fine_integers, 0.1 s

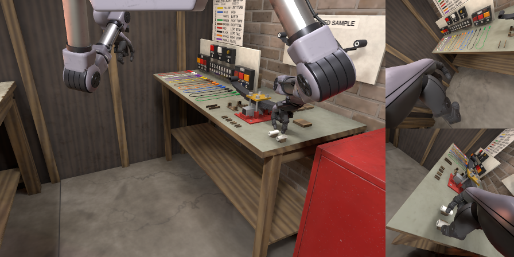R 321 -386 923, 6 -8 -100, 91 41 2, 17, tips 15 24 124, 22 69 126, 5 44 74, -11 41 66, -27 38 59. L 441 300 1144, 0 0 -100, -100 1 0, 38, tips 15 -10 115, 24 -82 117, 5 -43 74, -11 -40 66, -27 -38 59. Base. Camera -671 -229 1353, 89 18 -41, 19 -98 -1
32126,-38581,92295,16529,25614,-510,1727,1503,2411,12439,2242,6883,12550,500,4392,7424,-1135,4058,6598,-2712,3795,5943,44098,29985,114353,-22123,22265,10,3786,1548,-1002,11493,2397,-8244,11666,500,-4332,7392,-1131,-4006,6585,-2711,-3787,5904,0,0,0

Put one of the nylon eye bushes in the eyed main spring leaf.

32197,-38661,90996,16513,25574,-554,1825,1522,2351,12416,2264,7019,12568,500,4345,7518,-1128,4090,6622,-2701,3746,6040,44103,29954,114341,-22131,22281,-3,3763,1555,-994,11494,2370,-8244,11669,500,-4311,7395,-1139,-4005,6594,-2741,-3783,5878,1,5,0
